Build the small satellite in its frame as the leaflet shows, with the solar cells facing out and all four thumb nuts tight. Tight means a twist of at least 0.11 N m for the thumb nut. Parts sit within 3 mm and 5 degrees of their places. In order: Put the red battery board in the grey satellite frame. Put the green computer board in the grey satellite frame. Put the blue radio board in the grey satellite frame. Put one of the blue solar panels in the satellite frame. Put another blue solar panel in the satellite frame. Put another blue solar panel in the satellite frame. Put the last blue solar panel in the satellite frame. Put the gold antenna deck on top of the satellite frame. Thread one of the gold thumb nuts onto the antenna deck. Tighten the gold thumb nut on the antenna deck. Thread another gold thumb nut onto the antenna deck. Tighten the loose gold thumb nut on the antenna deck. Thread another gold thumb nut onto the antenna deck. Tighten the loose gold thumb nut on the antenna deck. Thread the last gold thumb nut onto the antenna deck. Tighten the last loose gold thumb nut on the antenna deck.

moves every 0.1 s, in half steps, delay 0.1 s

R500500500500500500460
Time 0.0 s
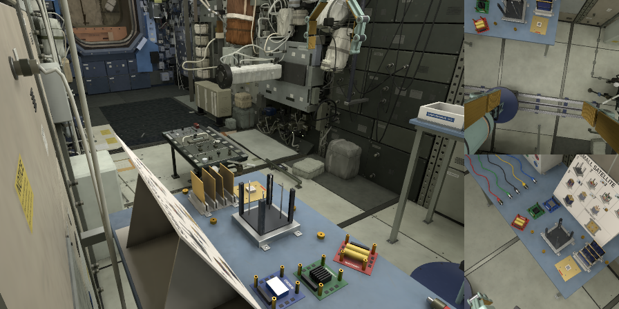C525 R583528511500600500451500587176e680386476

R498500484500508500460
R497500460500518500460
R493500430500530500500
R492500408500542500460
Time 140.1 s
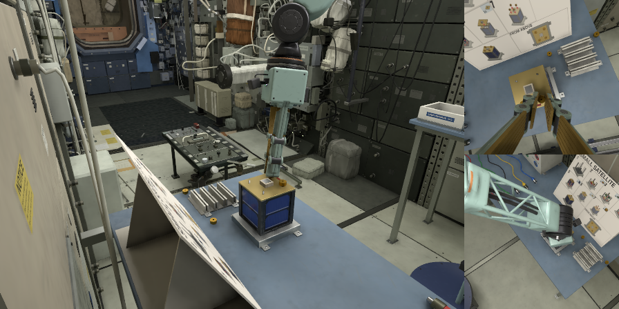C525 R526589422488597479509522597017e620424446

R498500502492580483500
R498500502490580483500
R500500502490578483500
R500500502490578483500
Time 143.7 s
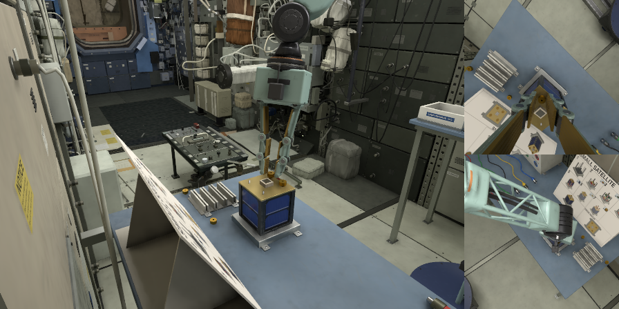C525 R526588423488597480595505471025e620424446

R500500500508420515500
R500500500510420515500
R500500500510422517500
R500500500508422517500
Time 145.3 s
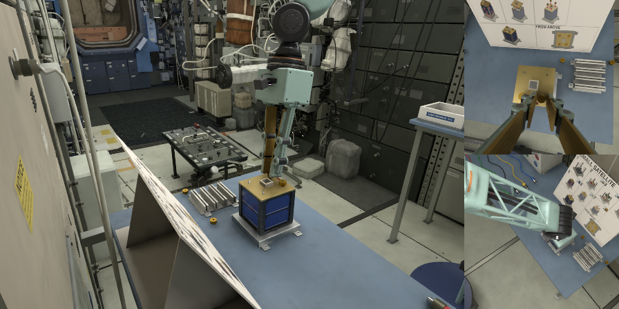C525 R526589423489597479434508574025e620424447

R500500500510422517500
R500500500508422517500
R500500500508422517500
R500500500510422517500
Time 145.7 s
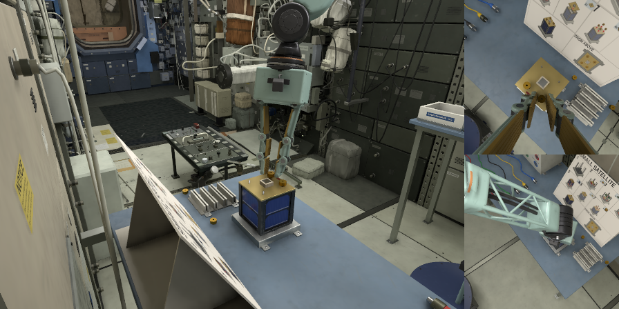C525 R526588423489597479405495531025e620424447

R500500500510422517500
R500500500508422517500
R500500500508420517500
R500500500510420517500
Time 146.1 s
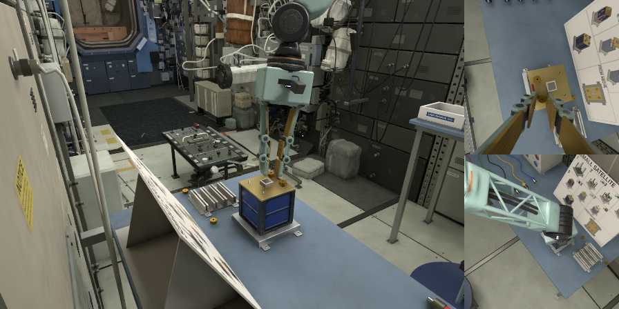C525 R526588423489597479409481463025e620424446

R500502500510422517500
R500502500508440513500
R500500500503472506500
hold
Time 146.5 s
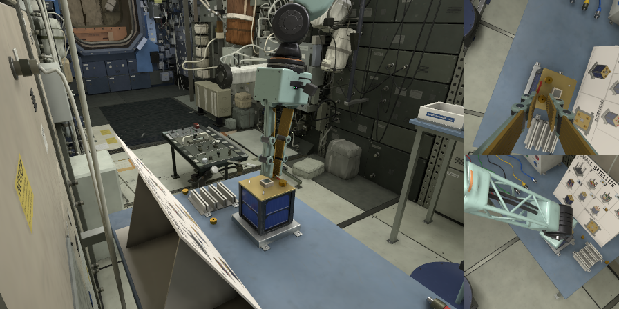C525 R526589423489597479429478433025e620424446

hold
R500502500500502500488
hold
R500500500500500500500
hold
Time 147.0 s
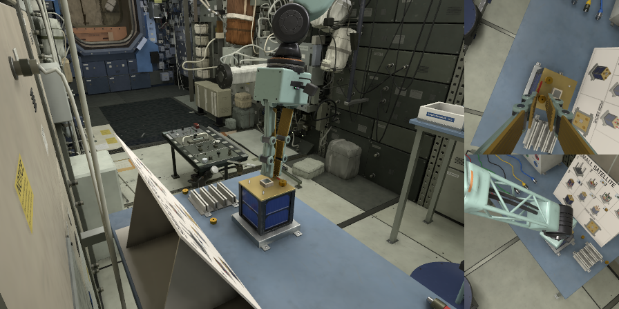C525 R525589422489597480429478433017e620424446

hold
hold
R502500500498518496500
R502500500494550489500
R502500500492572485500
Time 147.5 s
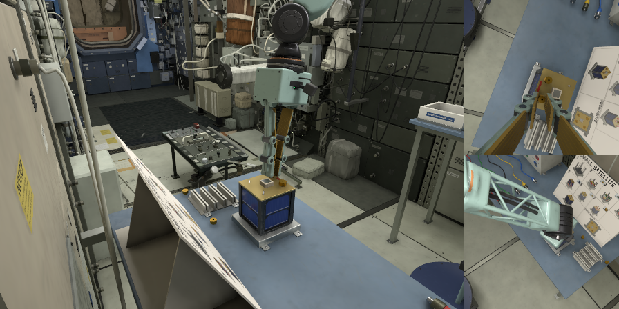C525 R525589422488597480417479448017e620424446

R500500502490578483500
R500500502490580483500
R500500500489580481500
R500500500492578483500
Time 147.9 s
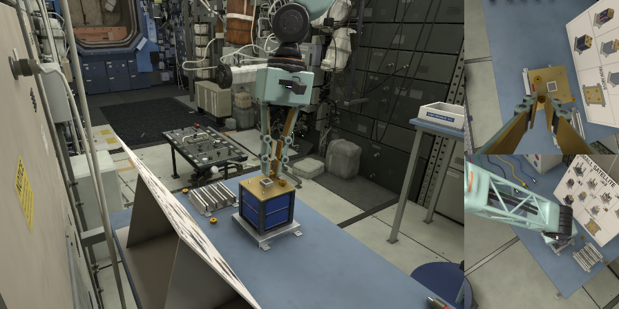C525 R526589423489597479401490506016e620425446

R500500500492578485500
R500500500490580483500
R500500500490578483500
R500500500490578483500
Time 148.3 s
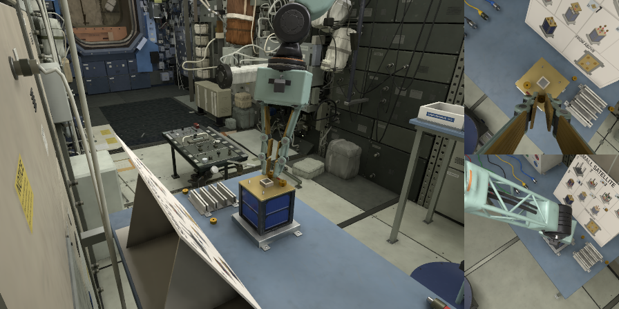C525 R526589423488597479417502556016e620424446

R500500500492578483500
R498500500491578481500
R498500500489578481500
R498500500488580485500
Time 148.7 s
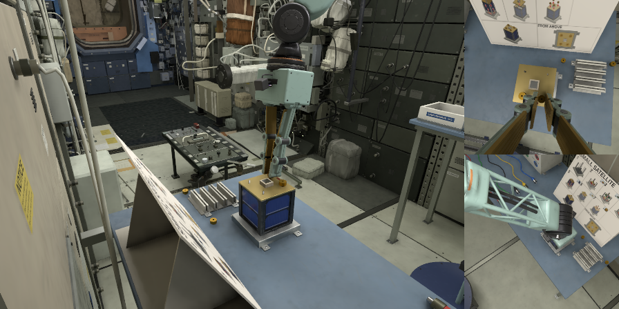C525 R526589422490597480471516594017e619425446

R500500502490580487500
R498500502492580483500
R498500502491580481500
R498500502490578483500
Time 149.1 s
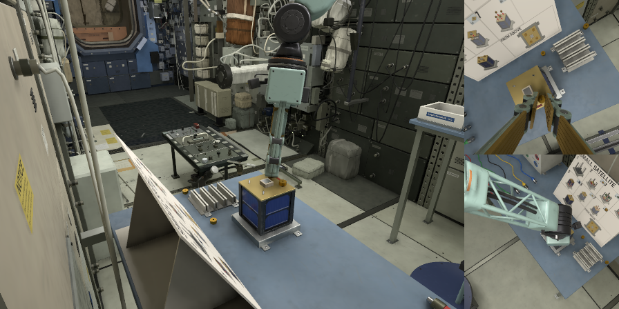C525 R526589422489597480526522594017e620425446

R500502502490578485500
R500502502490580485500
R500502502492580483500
R500502502492580483500
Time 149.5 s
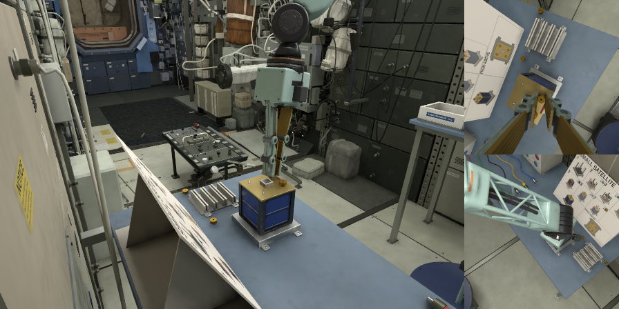C525 R526589422488597479577522560017e620424446

R500502502490578483500
R500502502490578483500
R500502502492580483500
R500502502492580483500
